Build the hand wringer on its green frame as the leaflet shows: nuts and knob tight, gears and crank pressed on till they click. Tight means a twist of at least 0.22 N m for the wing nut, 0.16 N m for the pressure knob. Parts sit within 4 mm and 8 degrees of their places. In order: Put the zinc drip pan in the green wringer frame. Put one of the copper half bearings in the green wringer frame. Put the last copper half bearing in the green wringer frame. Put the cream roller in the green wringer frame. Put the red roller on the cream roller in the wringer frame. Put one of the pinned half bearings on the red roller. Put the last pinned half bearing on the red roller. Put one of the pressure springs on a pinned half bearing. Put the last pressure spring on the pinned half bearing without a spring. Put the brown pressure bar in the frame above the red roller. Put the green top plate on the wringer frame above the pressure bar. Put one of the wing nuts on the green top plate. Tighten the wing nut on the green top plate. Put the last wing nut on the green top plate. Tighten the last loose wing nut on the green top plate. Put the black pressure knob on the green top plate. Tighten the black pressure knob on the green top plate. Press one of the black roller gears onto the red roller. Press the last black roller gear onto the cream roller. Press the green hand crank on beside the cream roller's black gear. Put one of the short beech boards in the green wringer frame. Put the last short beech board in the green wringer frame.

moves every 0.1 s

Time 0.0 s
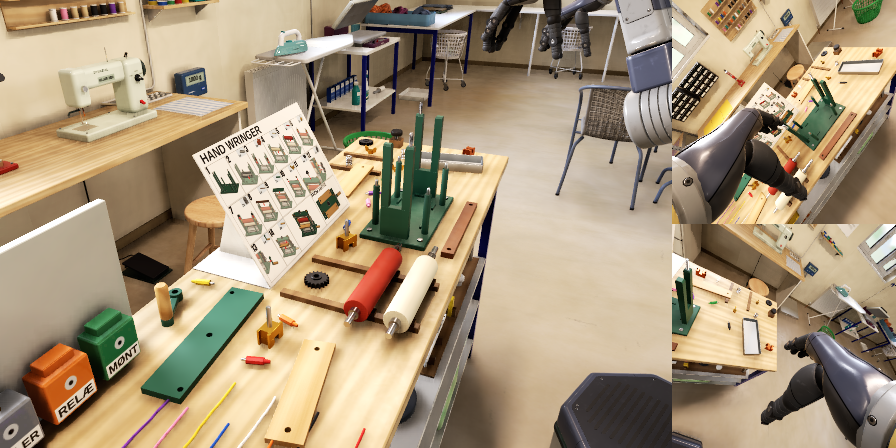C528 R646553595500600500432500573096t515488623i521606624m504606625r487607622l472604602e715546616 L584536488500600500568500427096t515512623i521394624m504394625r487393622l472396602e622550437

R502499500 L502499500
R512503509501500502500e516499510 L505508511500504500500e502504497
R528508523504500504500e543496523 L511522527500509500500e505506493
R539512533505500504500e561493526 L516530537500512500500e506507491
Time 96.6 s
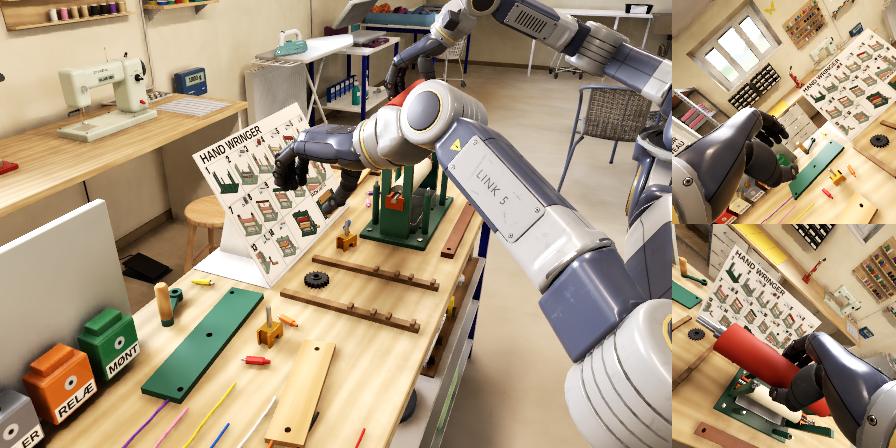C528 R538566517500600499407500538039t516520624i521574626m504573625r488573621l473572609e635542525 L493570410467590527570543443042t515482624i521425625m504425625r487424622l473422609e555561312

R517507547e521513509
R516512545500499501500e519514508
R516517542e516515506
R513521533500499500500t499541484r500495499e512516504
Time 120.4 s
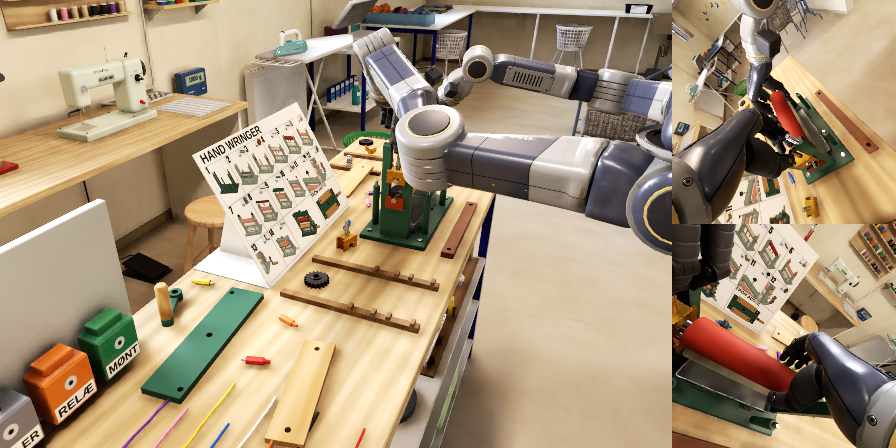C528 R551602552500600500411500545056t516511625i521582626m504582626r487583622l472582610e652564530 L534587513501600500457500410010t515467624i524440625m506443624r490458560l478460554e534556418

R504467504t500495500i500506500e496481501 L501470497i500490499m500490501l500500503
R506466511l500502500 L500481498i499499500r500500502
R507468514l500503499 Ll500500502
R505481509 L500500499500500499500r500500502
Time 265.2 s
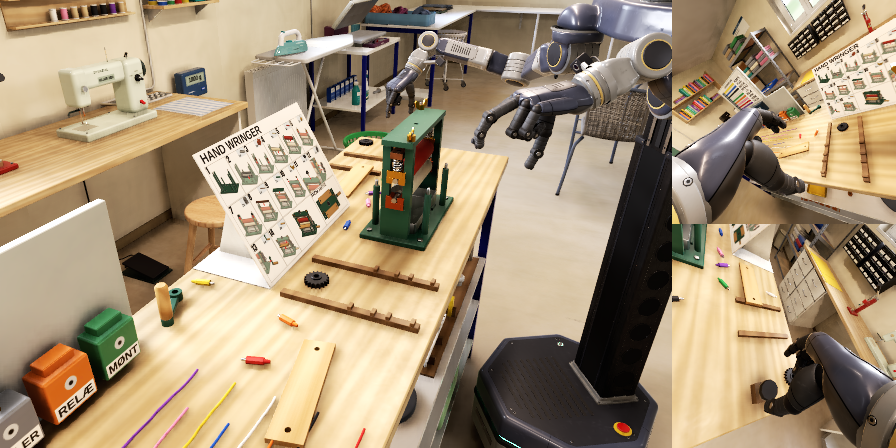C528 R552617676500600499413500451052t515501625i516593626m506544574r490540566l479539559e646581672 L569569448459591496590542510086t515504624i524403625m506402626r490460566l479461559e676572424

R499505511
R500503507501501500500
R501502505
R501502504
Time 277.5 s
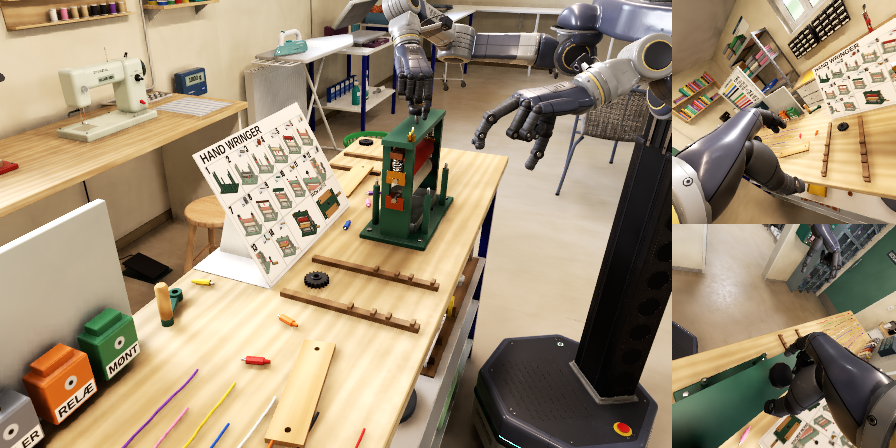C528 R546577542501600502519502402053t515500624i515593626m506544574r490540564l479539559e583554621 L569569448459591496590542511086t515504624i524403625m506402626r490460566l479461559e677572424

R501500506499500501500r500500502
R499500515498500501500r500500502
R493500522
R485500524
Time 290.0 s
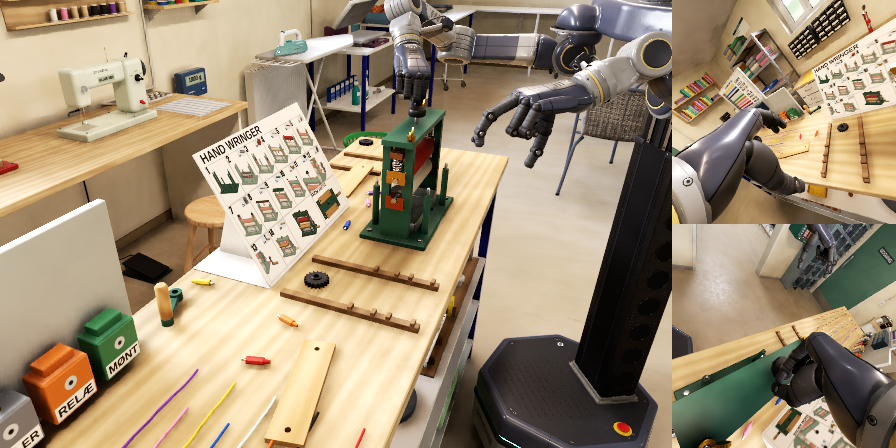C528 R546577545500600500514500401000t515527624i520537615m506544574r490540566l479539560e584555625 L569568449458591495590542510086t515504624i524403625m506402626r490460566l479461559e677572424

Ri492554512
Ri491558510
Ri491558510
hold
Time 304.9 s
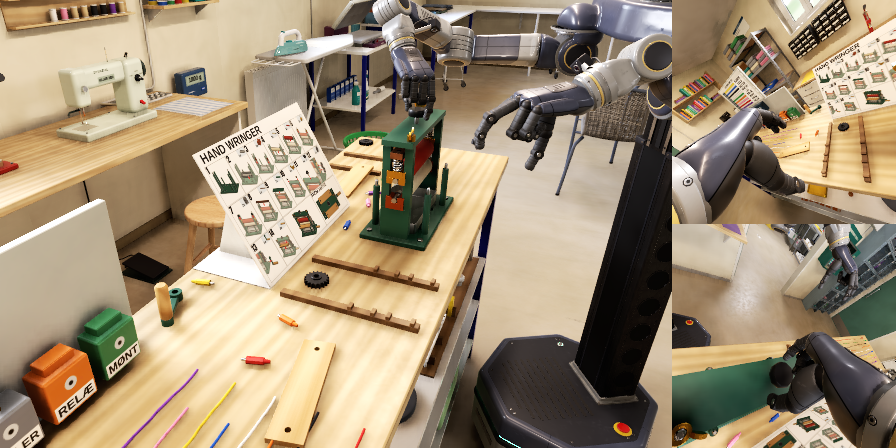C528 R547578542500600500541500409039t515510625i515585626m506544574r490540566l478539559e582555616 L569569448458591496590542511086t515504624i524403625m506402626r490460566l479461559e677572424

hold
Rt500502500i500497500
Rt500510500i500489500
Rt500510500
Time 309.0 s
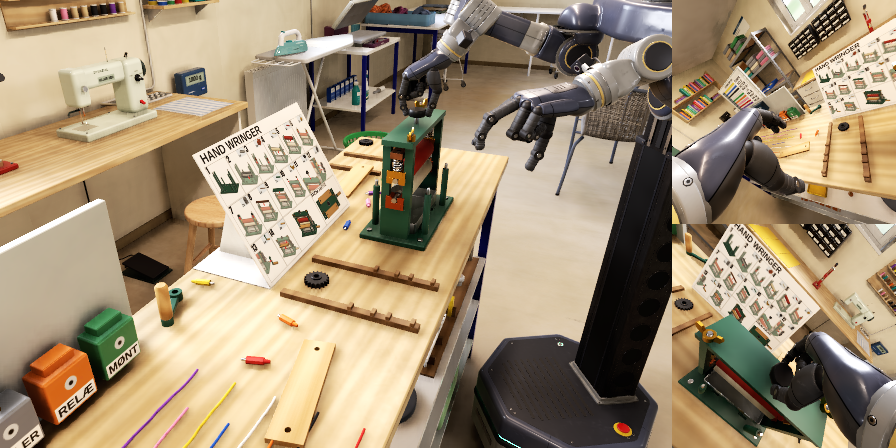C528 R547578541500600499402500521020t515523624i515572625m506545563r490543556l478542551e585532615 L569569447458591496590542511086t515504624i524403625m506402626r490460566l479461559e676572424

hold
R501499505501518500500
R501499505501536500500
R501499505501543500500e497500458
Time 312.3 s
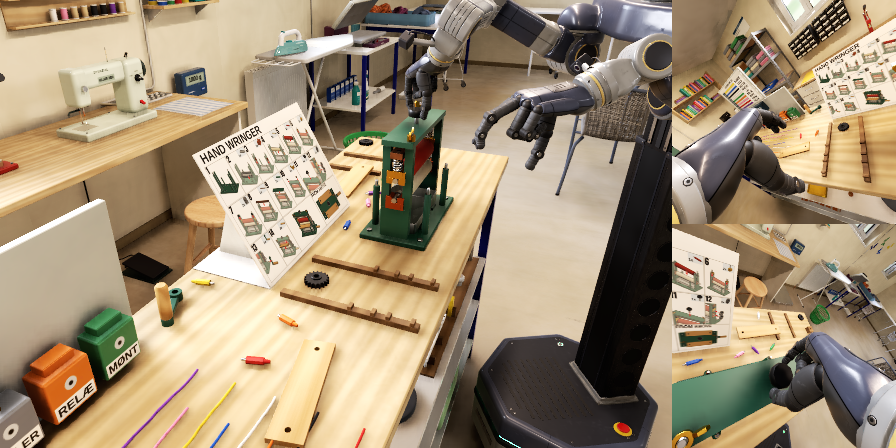C528 R546578542500600500464500593029t514516624i514577626m506544564r490542557l478542551e588525587 L569569448458591496590542511086t515504624i524403625m506402626r490460566l479461559e677572424

Rt501493500i501506500m500498507r500498506l501498506
Rt501498500m500500506r500499504l500499503
Rm500500505l500500502
Rr500500502l500500502
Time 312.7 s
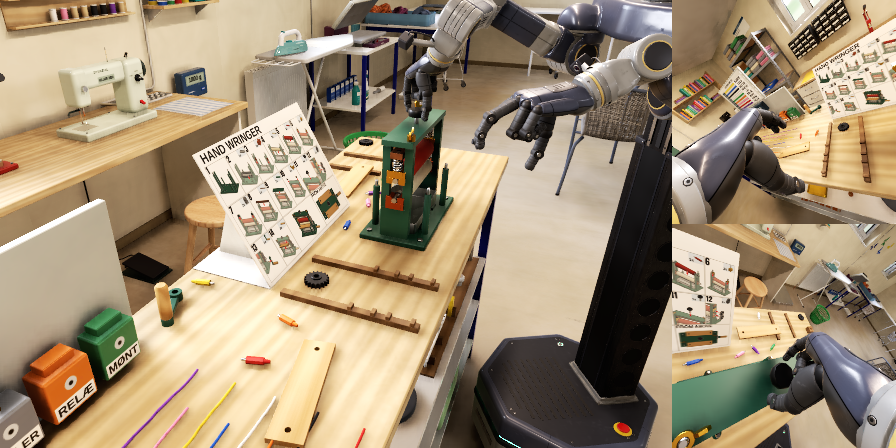C528 R546578542500600500464500593038t515510624i515583626m506543572r490540562l478540556e588525587 L569569448458591496590542511086t515504624i524403625m506402626r490460566l479461559e677572424

hold
R502499502500487500500r500500502
R503499504500467500500r500500502l500500502e496498531
R503498505500455500500r500500502e494504545
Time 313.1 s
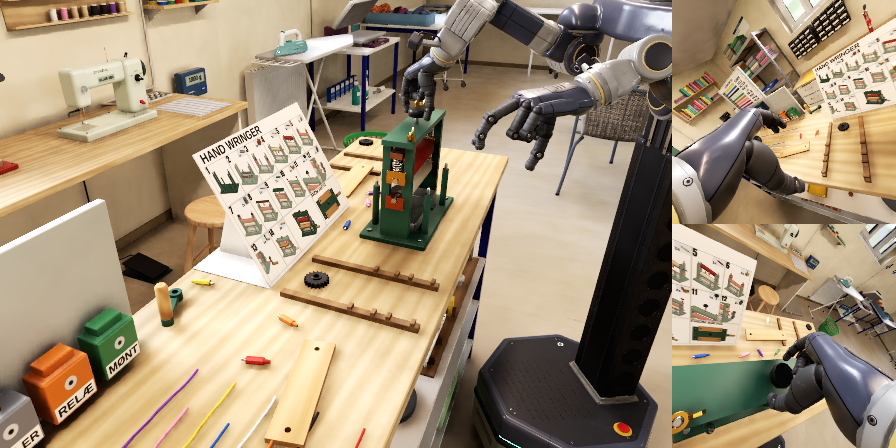C528 R546578542500600500443500582038t515510624i515583626m506543574r490540564l478540558e588524594 L569569447458591496590542511086t515504624i524403625m506402626r490460566l479461559e677572424

R502499504500451500500l501500501e496506547
R501500501500451500500e497513547
R501500500500451500500e497522547
R501499500500451500500e499528545
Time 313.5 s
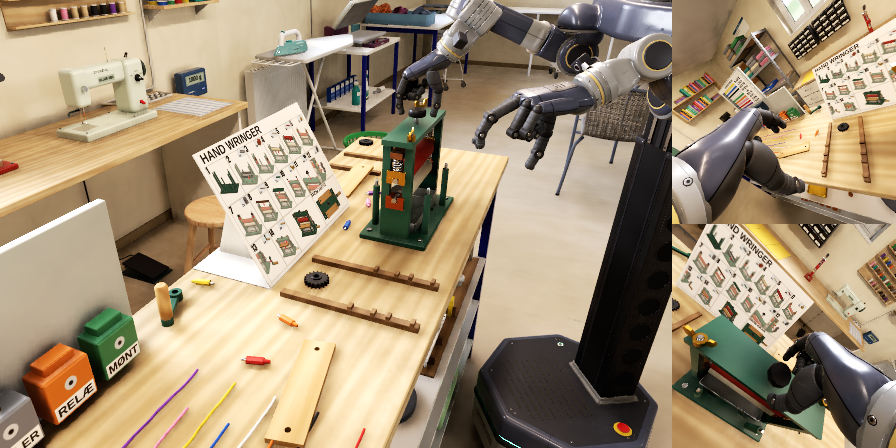C528 R546578542500600500402500520038t515510624i515583626m506543574r490540566l479540559e586530615 L569569448458591496590542510086t515504624i524403625m506402626r490460566l479461559e677572424

R501499501500452500500
R502500502500452500500e506525539
R502500502499451500500
R501500502499464500500
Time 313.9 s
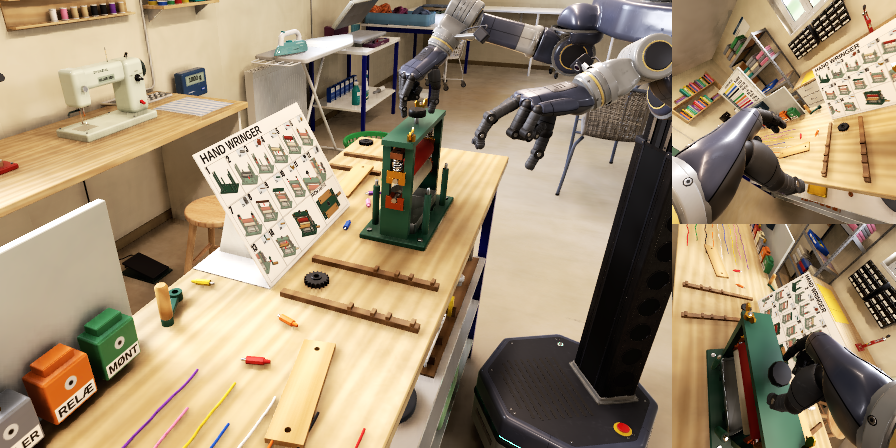C528 R547578542499600500414500448038t515510624i515583626m506543574r490540566l479540559e588542632 L569569448458591496590542511086t515504624i524403625m506402626r490460566l479461559e677572424

R500500501499485500500
hold
hold
R502500501500500500500
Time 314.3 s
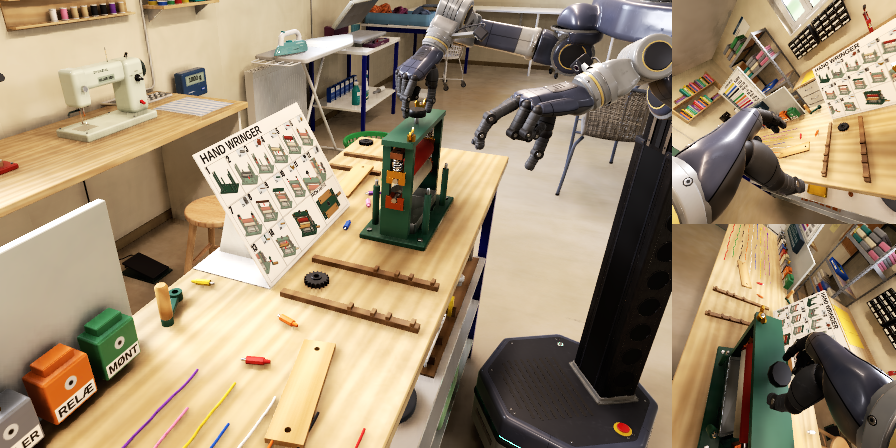C528 R546578542499600499422499437038t515510624i515583626m506543574r490540566l479540559e588545634 L569569448458591496590542511086t515504624i524403625m506402626r490460566l479461559e677572424

hold
Rt500505500i500495500
Rt500512500i500488500
Ri500488500
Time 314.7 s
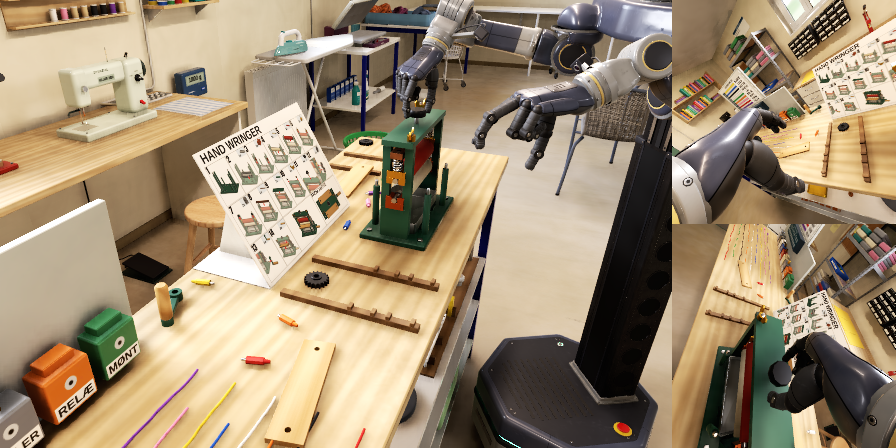C528 R547578542499600500422499437031t515515624i515578626m506543574r490540566l479540559e588545634 L569569448458591496590542511086t515504624i524403625m506402626r490460566l479461559e677572424

R501499501t500510500i500488500
R501499501t500509500i500500499
Rt500506499i501490498
Rt502522494i503474493m500500498r500500498l500500498
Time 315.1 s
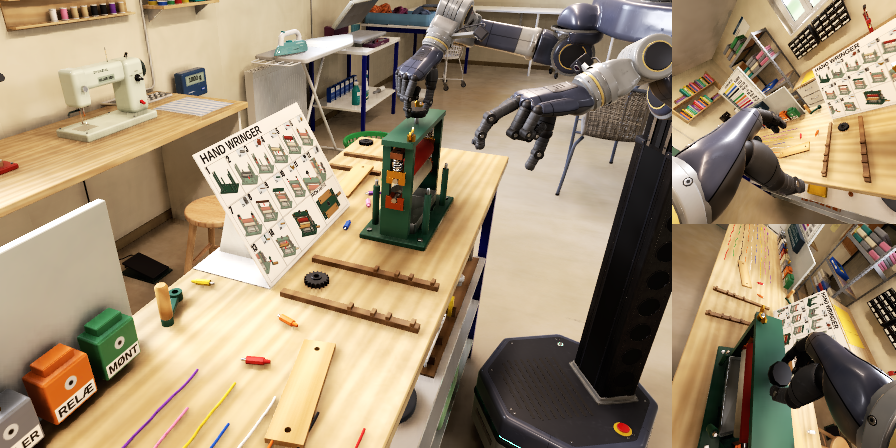C528 R546578542499600500422499437022t515522625i515575625m506543574r490540566l479540559e588545634 L569569448458591496590542511086t515504624i524403625m506402626r490460566l479461559e677572424

Rt504535486i506460484m500500497r500500497
Rt504538484i507458482m500500497l500500497
Rt504540483i507457481m500500497r500500497
Rm500500497r500500497l501501498
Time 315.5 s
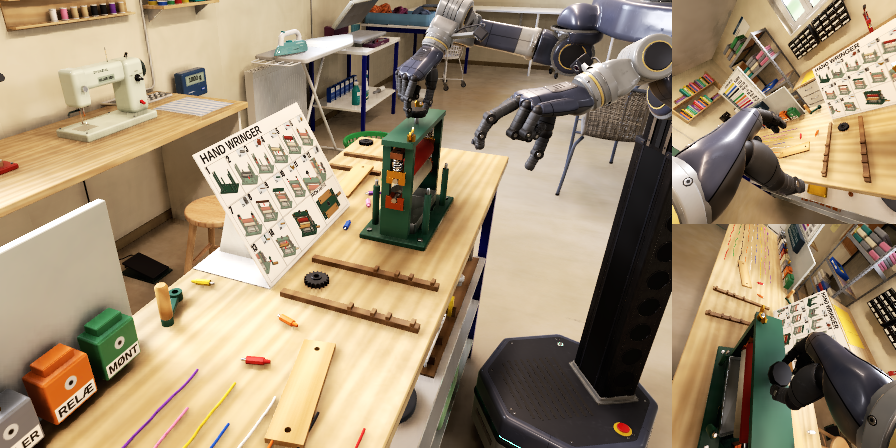C528 R546578542499600500422499437020t516523624i515572625m507543570r490540562l479540556e588545634 L569569448458591496590542511086t515504624i524403625m506402626r490460566l479461559e677572424

Rm500500497l501501498
Rm500500497r500500497l500501498
hold
Rm500500497r500501497l500500498
hold
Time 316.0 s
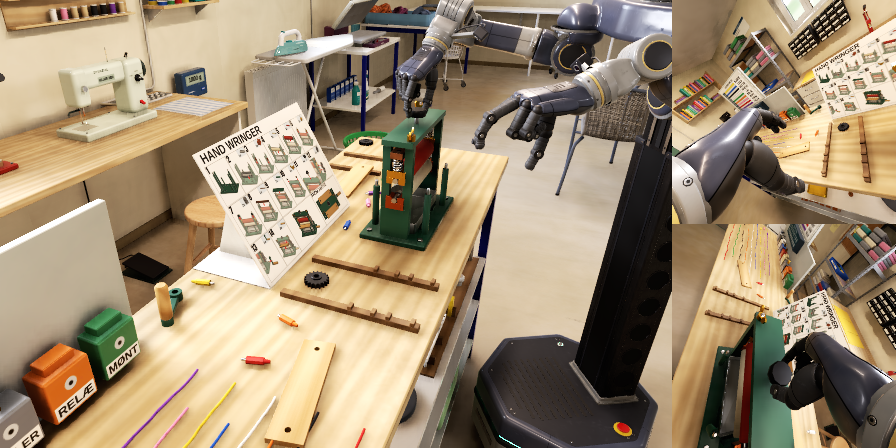C528 R546578542499600499422499437019t516523624i516573625m507543566r490540558l479541554e588545634 L569569448458591496590542511086t515504624i524403625m506402626r490460566l479461559e677572424

Rm500501497l500501498
R501499501500504499500
R502499501500518499500r499501499e499485491
R502499501500529500500
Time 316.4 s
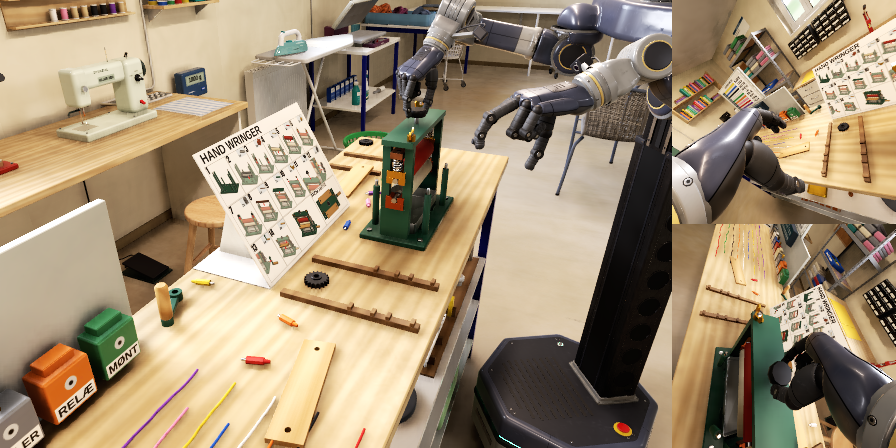C528 R546578542500600499415500447020t515523624i516573625m507544563r490541557l478542552e588542632 L569569448458591496590542511086t515504624i524403625m506402626r490460566l479461559e677572424

R501499501500520501500
R501499501500507500500m500501499r500502499l500500499
hold
hold
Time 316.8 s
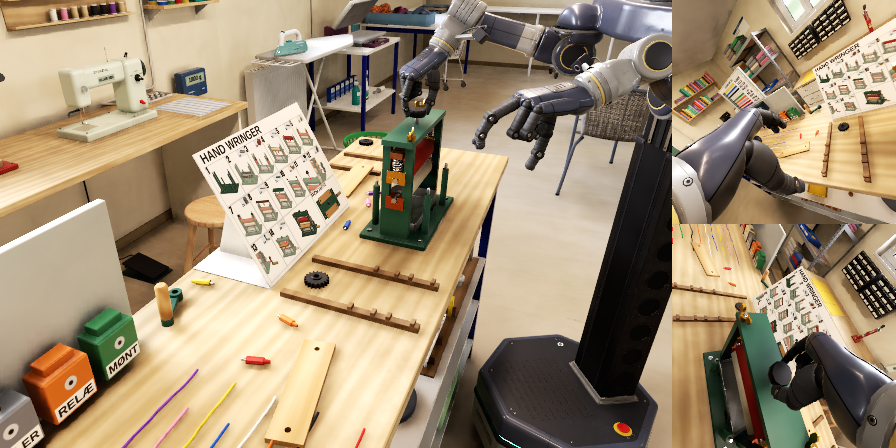C528 R547578542500600499407499464020t514523624i516573625m507545562r490543556l478542551e588539629 L569569448458591496590542511086t515504624i524403625m506402626r490460566l479461559e677572424

R501499501500518500500
R501499501500536500500e495481470
R501499501501542500500
R500499501500543500500e494487459
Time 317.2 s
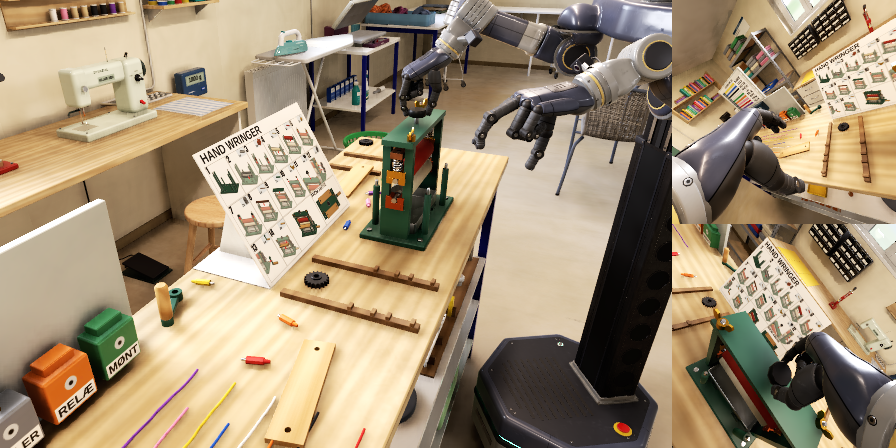C528 R547578542500600500400500506020t514523624i516572625m507545562r490543556l478542551e586533619 L569569448458591496590542511086t515504624i524403625m506402626r490460566l479461559e677572424

R500499502500544500500
R500499502500543500500
R500499502500543500500t507540483i506458481e498501458
R500499503500540500500e501498462
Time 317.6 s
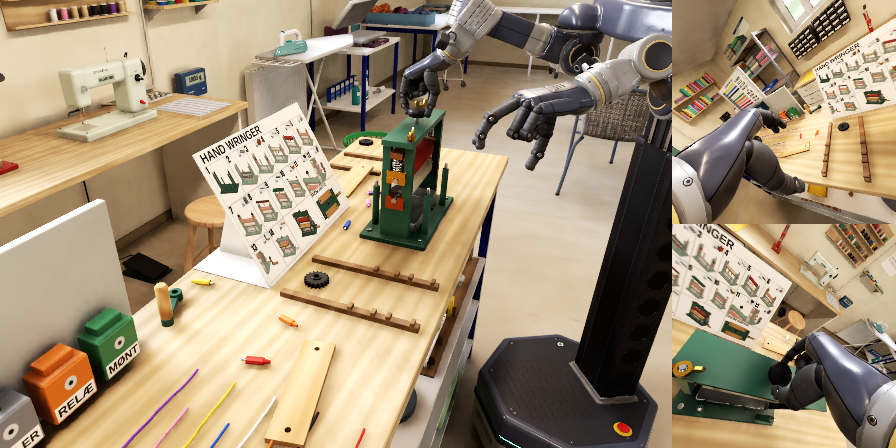C528 R547578542499600500425500566021t514523624i516572625m507545562r490543556l478542551e584532601 L569569448458591496590542511086t515504624i524403625m506402626r490460566l479461559e677572424

R500498503500525500500
R500498503500509500500
hold
hold
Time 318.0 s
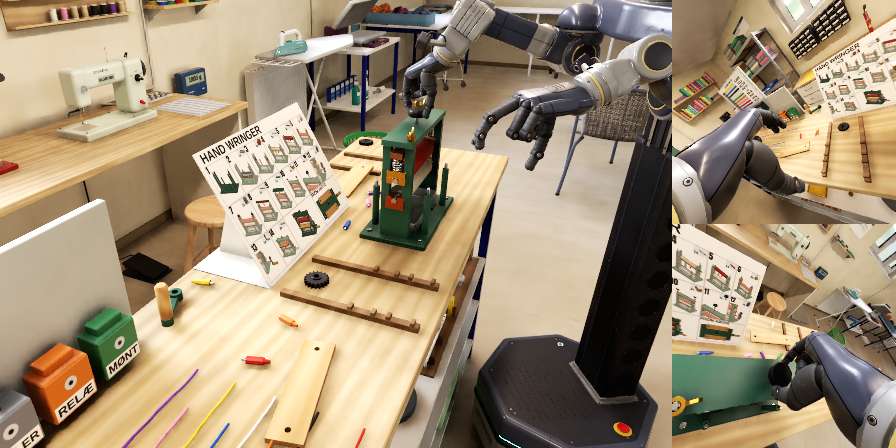C528 R547578542499600500441500581021t513522624i515572625m507545562r490543556l478542551e584532595 L569569448458591496590542511086t515504624i524403625m506402626r490460566l479461559e676572424

R502499502
hold
R501499502t509541483i507459482
hold
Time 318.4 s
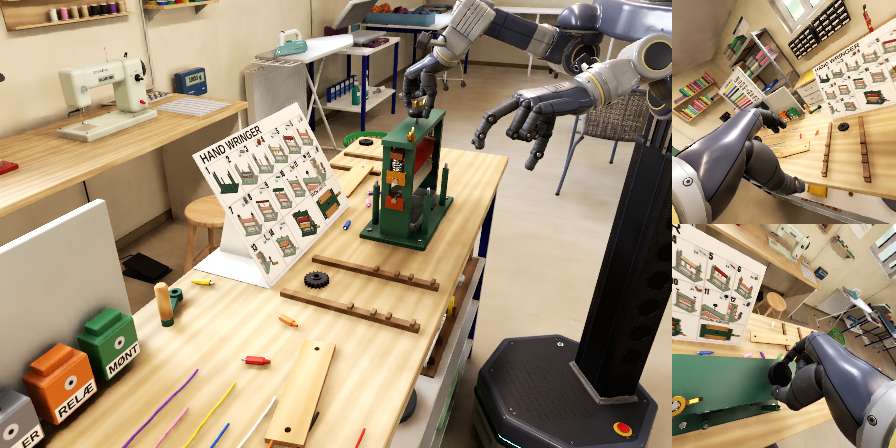C528 R547578542499600500441499581021t514522624i515572625m507545562r490543556l478542551e584532595 L569569448458591496590542511086t515504624i524403625m506402626r490460566l479461559e677572424

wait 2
R501499501
hold
Rt507539484i507460483
Rt503520495i502480495
Rt500499500i500501500
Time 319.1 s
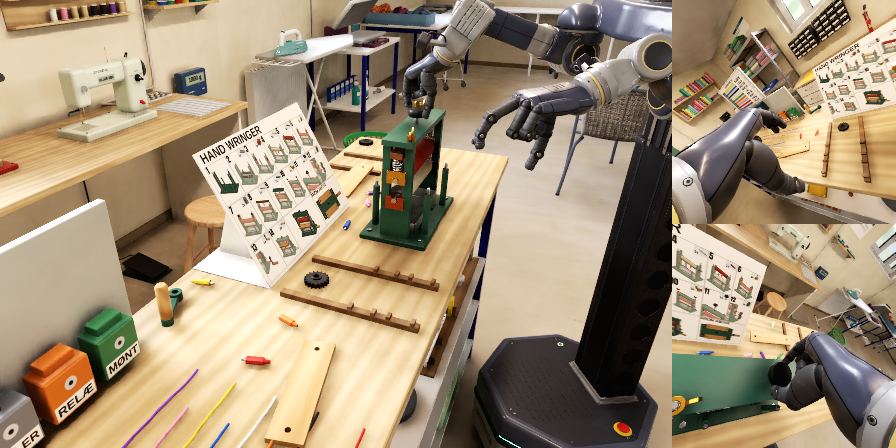C528 R547578542499600500441500581022t514522624i514572625m507545562r490543556l478542551e584532595 L569569448458591496590542511086t515504624i524403625m506402626r490460566l479461559e677572424

Rt500499500i500502500
Rt501498500i501503500
Rt501497500i500503500
Rt501491500i500508500m500499503r500498502l500499502
Rt500489500i500510500m500498507r500499504l500499503
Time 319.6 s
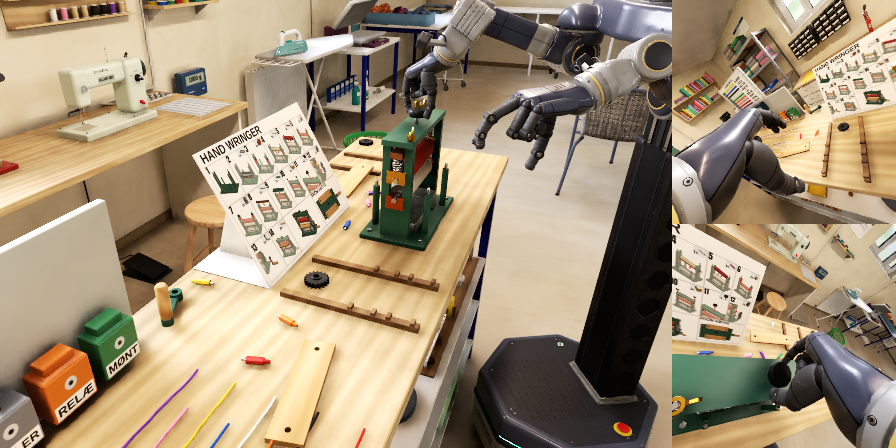C528 R547578542499600500441500581029t515517624i515578625m507545563r490543556l478542551e584532595 L569569448458591496590542511086t515504624i524403625m506402626r490460566l479461559e677572424

Rt500493500i500506500m500499508r500498507l501498506
Rm500499507l501499504
Rm500500505r500500504l500500503
Rr500500502l500500502
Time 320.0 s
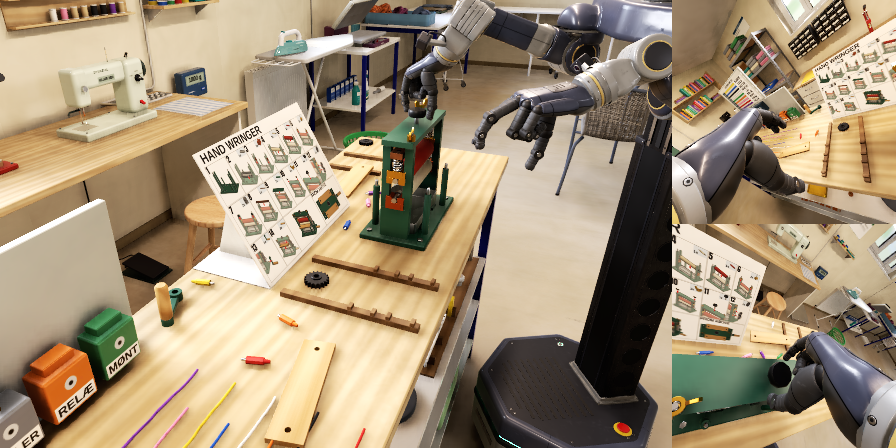C528 R547578542499600500441500581039t515510624i515584625m507543572r490541563l478540557e584532595 L569569448458591496590542511086t515504624i524403625m506402626r490460566l479461559e677572424

Rr500500502
R501500502500487500500t500501500m500500501
R500499503500467500500r500499501l501500501
R500498504500455500500r500499501e503494544
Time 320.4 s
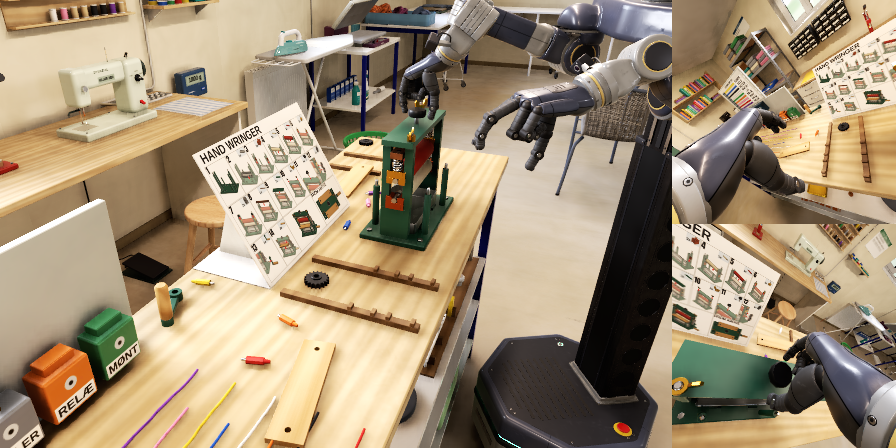C528 R546578542500600500424500565038t515510624i515584625m507543574r490541565l478540558e584531601 L569569447458591496590542511086t515504624i524403625m506402626r490460566l479461559e677572424

R501499504500451500500e505497548
R502500502500451500500r500500501l500499501e506505548
R501500500500451500500
R501500500500451499500e506521543
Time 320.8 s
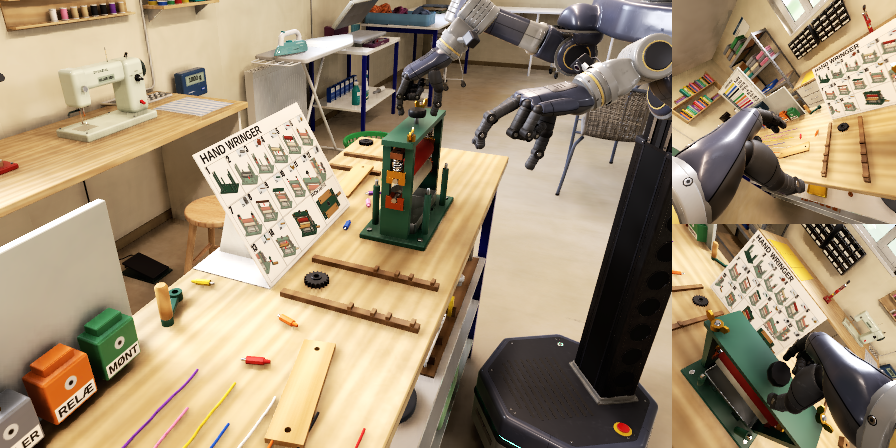C528 R547578542499600501400499495038t515510624i515584625m507543574r490540566l479539559e587533622 L569569448458591496590542511086t515504624i524403625m506402626r490460566l479461559e677572424

R501499501499451499500
R501499502499452500500e505529530
R500500502499453500500
R500499501499464500500
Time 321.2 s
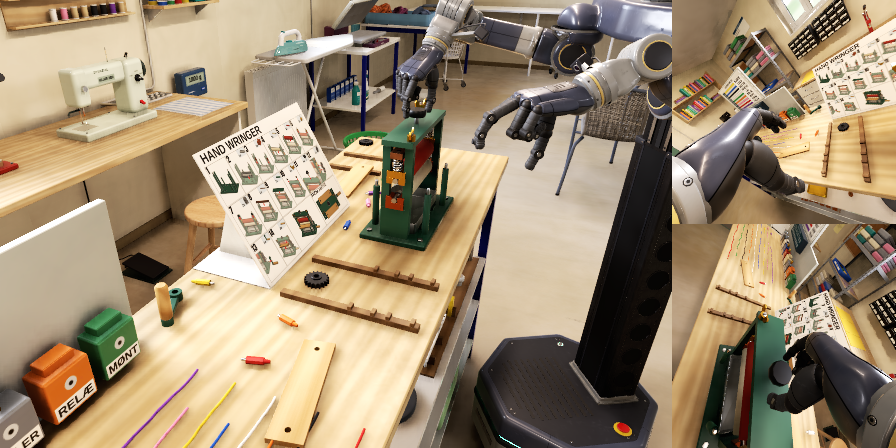C528 R547578543500600501430500429038t515510624i515584625m507543574r490540566l479539560e589545634 L569569448458591496590542511086t515504624i524403625m506402626r490460566l479461559e677572424

R500500501499483500500
R501500500
hold
R502499501500500500500
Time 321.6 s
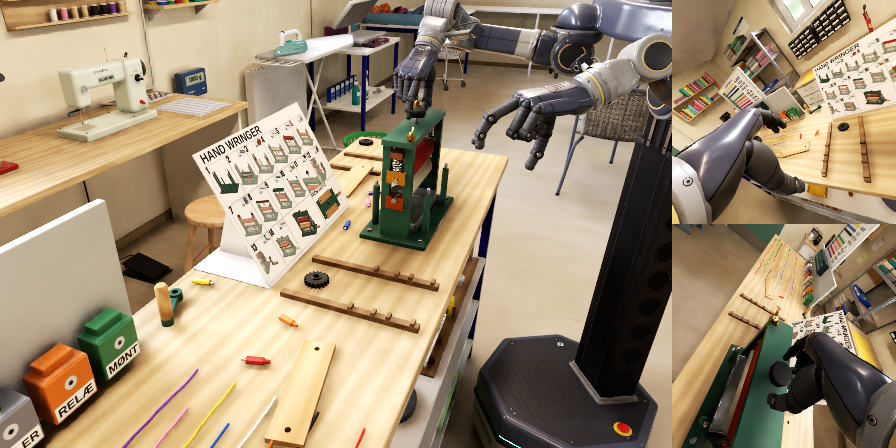C528 R546578542500600500441499419038t515510624i515584625m507543574r490540566l479539560e588548635 L569569448458591496590542511086t515504624i524403625m506402626r490460566l479461559e677572424

hold
hold
R500500501500502500500t500508500i500492500
R501500501500503500500t500511500i500488500
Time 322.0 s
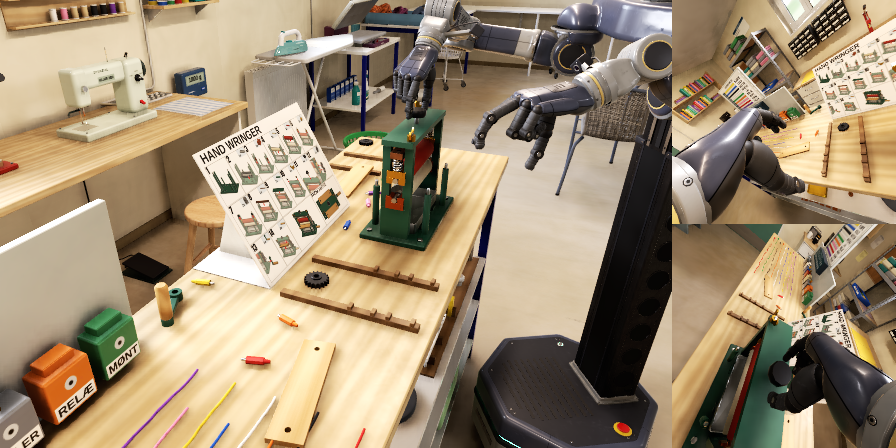C528 R546578542500600500440500420032t515514624i515579625m507543574r490540566l479539560e588548635 L569569448458591496590542511086t515504624i524403625m506402626r490460566l479461559e677572424

R501499500500503500500t500511500i500488500
R501499501500503500500t500510500i500488500
R501499501500502500500t500509500i500501500
R501500502500502500500t501506499i502491498r500500499e500496499
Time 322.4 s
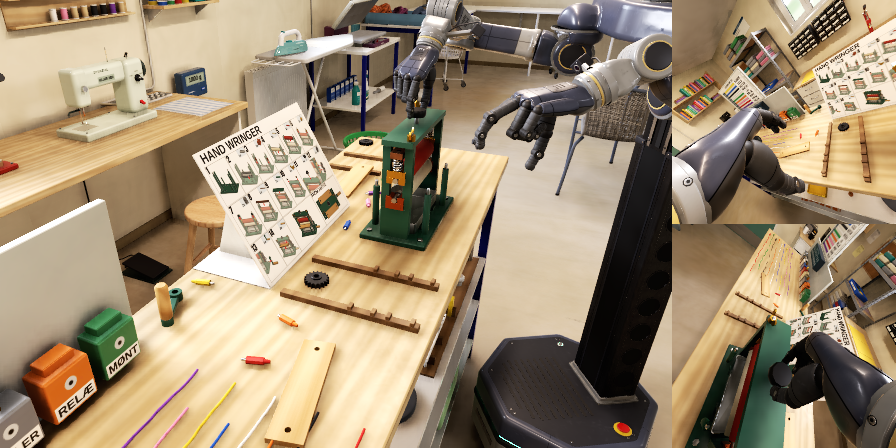C528 R546578542500600500437500422022t515522625i514575626m507543574r490540566l479539560e588547634 L569569448458591496590542511086t515504624i524403625m506402626r490460566l479461559e677572424

R501500502t502521494i504475492m500500497r500500497l501501498e500497499
Rt504534486i506460484e500498499
Rt504538484i506458482m500500497r500500497l501500497
Rt505540484i507458482m500500497r500500497l500500498
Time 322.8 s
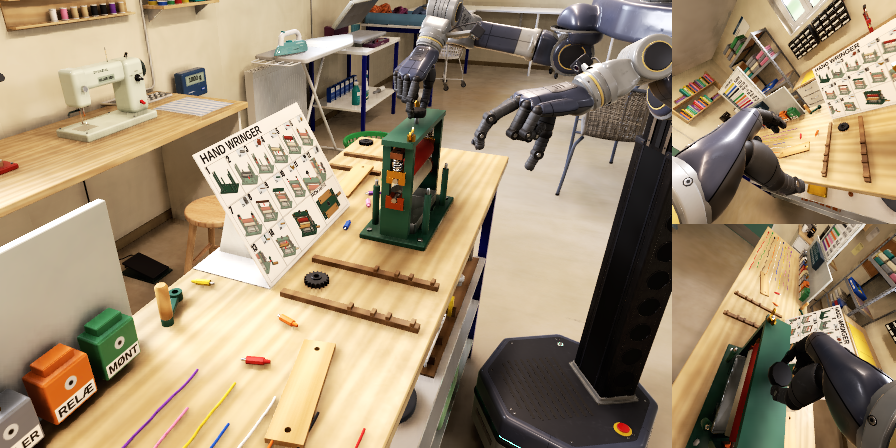C528 R546578542500600500436500423020t515523624i515572625m507543571r490540563l479539557e588546634 L569569448458591496590542511086t515504624i524403625m506402626r490460566l479461559e677572424

Rm500500497r500500497l500500498
Rt505539484m500500497r500500497l500500498
Ri508458482m500500497r500500497l501501498
hold
Rm500500497r500501497l500501498
hold
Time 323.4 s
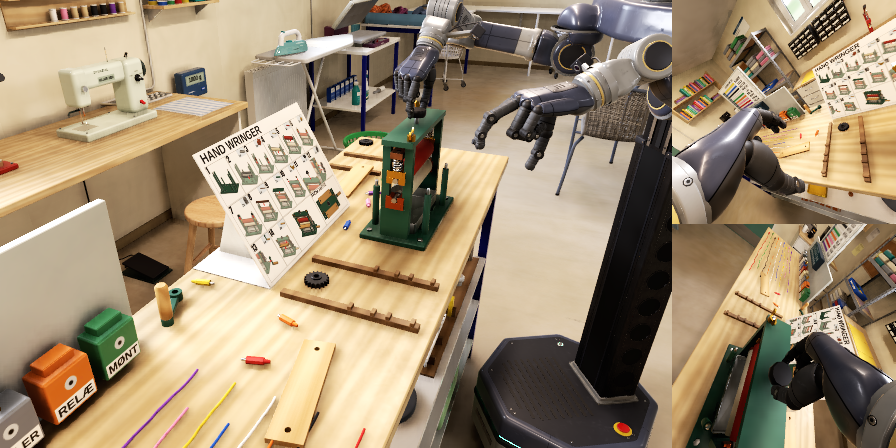C528 R546578542500600500436500423020t514523624i514572625m507543566r490540558l479541553e588546634 L569569448458591496590542511086t515504624i524403625m506402626r490460566l479461559e677572424

R501499502500509500500
R501499502500526500500t506539484m500501498r499501499l500501498
R501499502500537500500
R501499502500540500500e498473480
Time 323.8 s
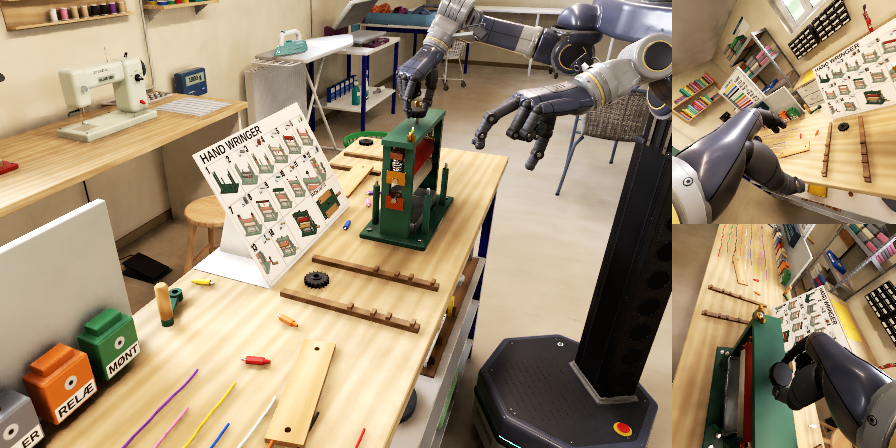C528 R547578542500600500415500447020t511523624i515572625m507544563r490542557l478542551e588540632 L569569448458591496590542511086t515504624i524403625m506402626r490460566l479461559e677572424

R500499503500532500500t510539484m500501500r500502499
R500499502500516500500
Rt514539484
hold
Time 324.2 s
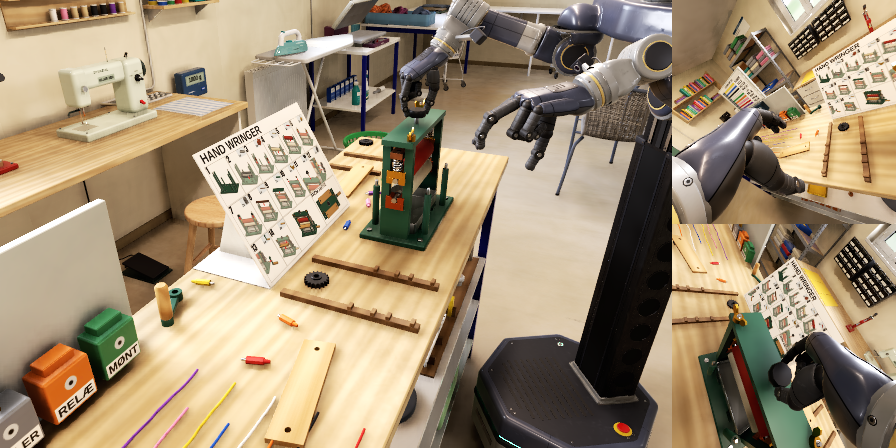C528 R546578542500600500404500473020t508523624i516571625m507545563r490543556l478542551e588535627 L569569448458591496590542511086t515504624i524403625m506402626r490460566l479461559e677572424

hold
Rt508521495i502478494
R501500501500500500500t499500500i500500501
Rt500499500i500502500
R501497502t500498500i500503500
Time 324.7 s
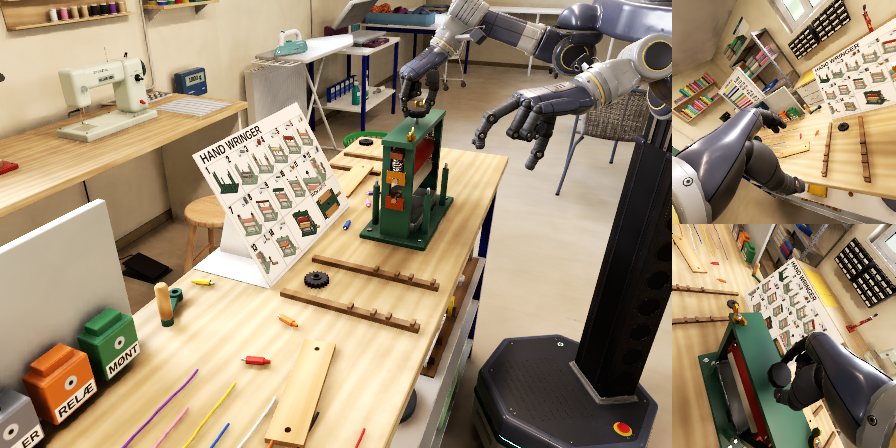C528 R546578542500600500404500473023t508521624i516574626m507545563r490543556l478542551e588535627 L569569448458591496590542511086t515504624i524403625m506402626r490460566l479461559e677572424

R501484502t500497499i500503499
R500472505t502491500i500507500m500499503r500499502l500499501
R494478521t504487500i499512500m500499506r500496504l501497503e503504511
R487490539500501500500t505491500i499508500m500498507r500499505l501498505
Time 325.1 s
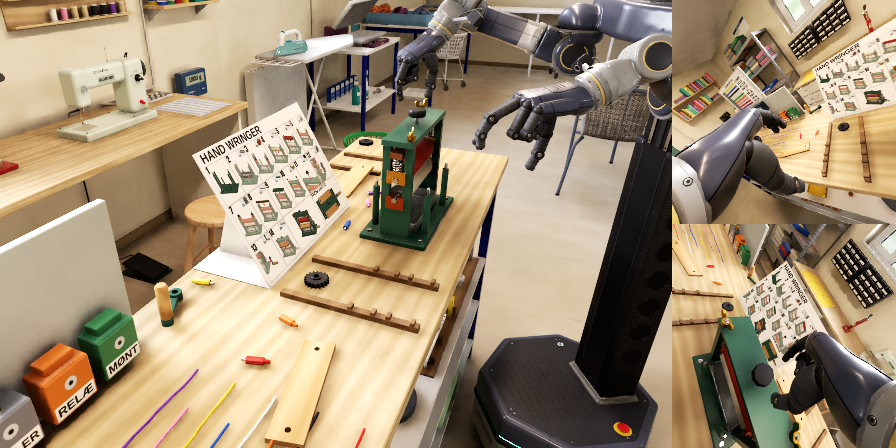C528 R544569548500600500404500473038t511511624i515583626m507544567r490541559l479540553e589534629 L569569447458591496590542511086t515504624i524403625m506402626r490460566l479461559e677572424

R482500550m500499507r500499503
R481505552499501500500t503500501r500501504l500500502
R482507552500502500500t502500501m500501503r500501503l500500503e516514531
R482507551r500501503e517512528
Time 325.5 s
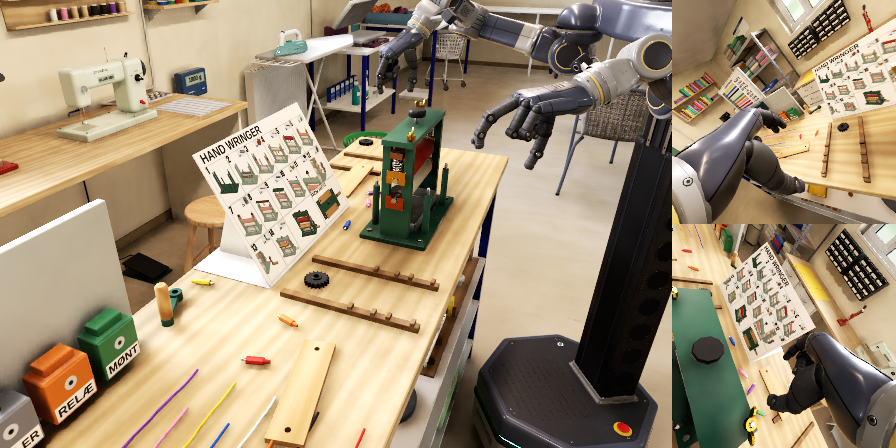C528 R535572571500600500403500476040t515509625i515585625m507544573r490542563l479539557e595541644 L569569448458591496590542510086t515504624i524403625m506402626r490460566l479461559e677572424

R482507550500501500500r500500502l500500503e517512525
R482507550500501500500e516513522
R482506552r500499501e515513519
R482507552500501500500r500499501e514512516
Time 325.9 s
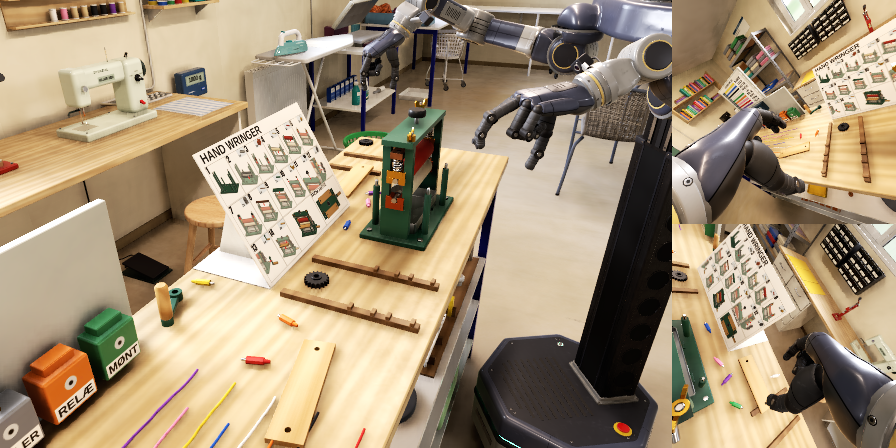C528 R526575594501600500403501477040t515509625i515585625m507544574r490541565l478539559e603546654 L569569448458591496590542511086t515504624i524403625m506402626r490460566l479461559e677572424

R484509551500502500500e512512513
R486512551e513513513
R490516550m500500501e514515513
R495520550500501501500e515517513
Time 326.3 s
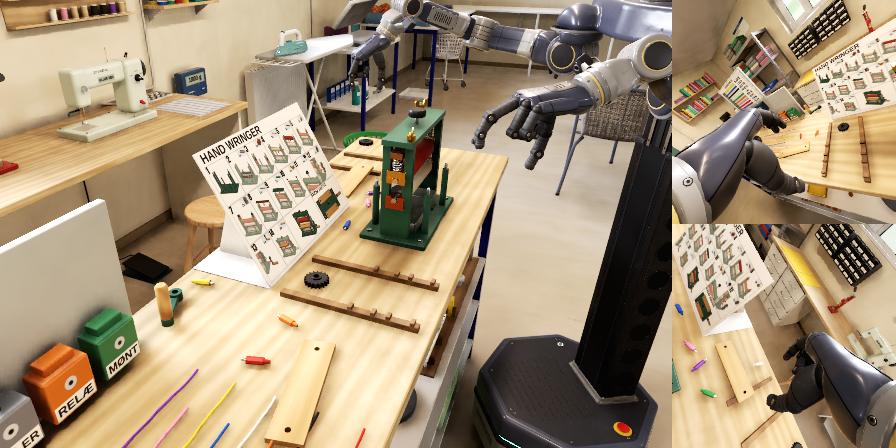C528 R520581616501600500402501478040t515509625i515585625m507544574r490541566l478539559e609552660 L569569448458591496590542511086t515504624i524403625m506402626r490460566l479461559e677572424

R499524549e517517514
R503527547500501500500
R505529545
R505530545501501500500
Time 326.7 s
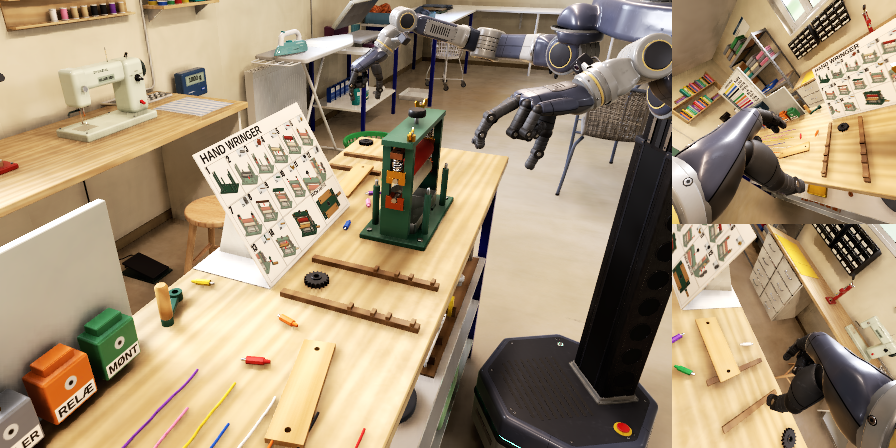C528 R521594637501600500402501479040t515509625i515585625m507544575r490541566l478539559e617561666 L569569448458591496590542510086t515504624i524403625m506402626r490460566l479461559e677572424

R505530545501502501500
R506530544e514518505
R506529545500501500500e513513504
R506529545
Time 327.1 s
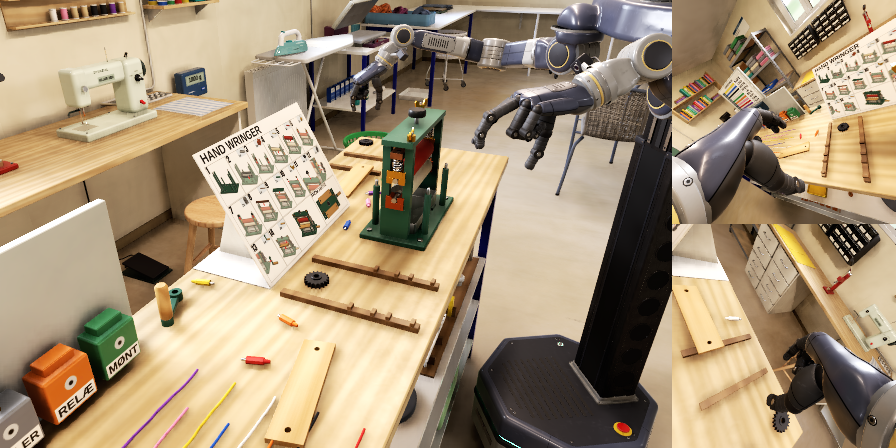C528 R523608657500600500402500481040t515509625i515585625m507544575r490541566l478539559e624569669 L569569448458591496590542510086t515504624i524403625m506402626r490460566l479461559e677572424

R505529545500501500500
R505530545
R506530545500501501500
R506528542e497509496
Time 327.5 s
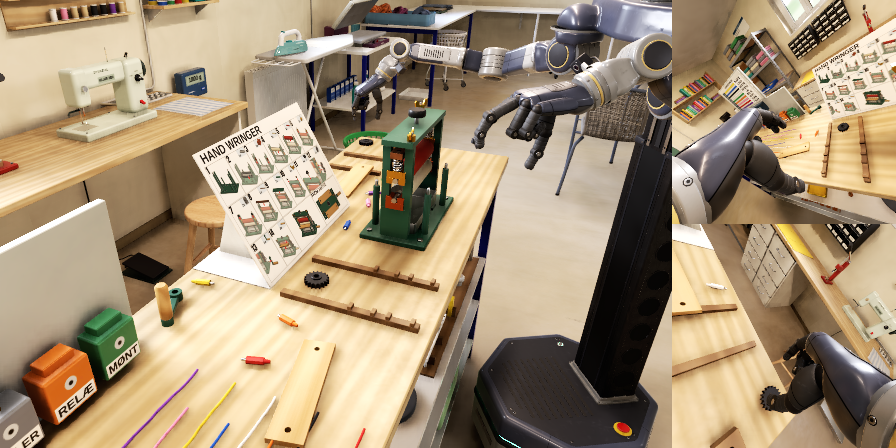C528 R525621678500600499402500483040t515509625i515585625m507544575r490541566l478539559e625576668 L569569448458591496590542510086t515504624i524403625m506402626r490460566l479461559e677572424

R504521531501501500500e494501497
R503513519e494501497
R502506511
R502504507
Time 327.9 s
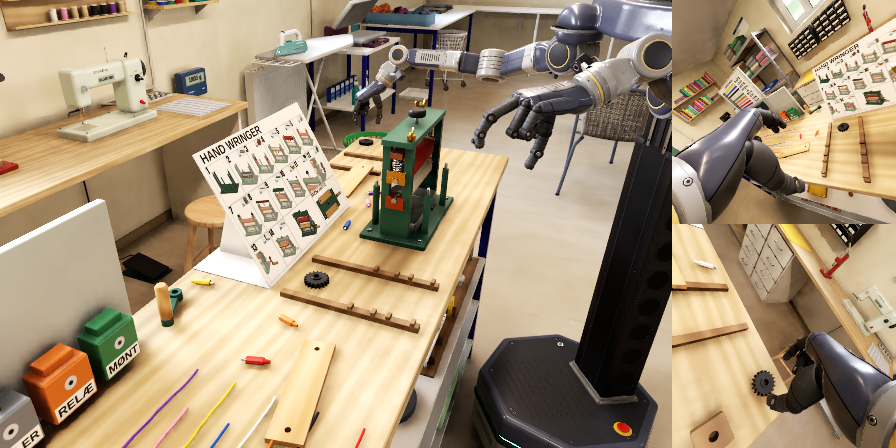C528 R526627686500600500401500483040t515509625i515585625m507544575r490541566l478539559e623577666 L569569448458591496590542510086t515504624i524403625m506402626r490460566l479461559e677572424

R502503505
R501503504
R501503502
R501502501
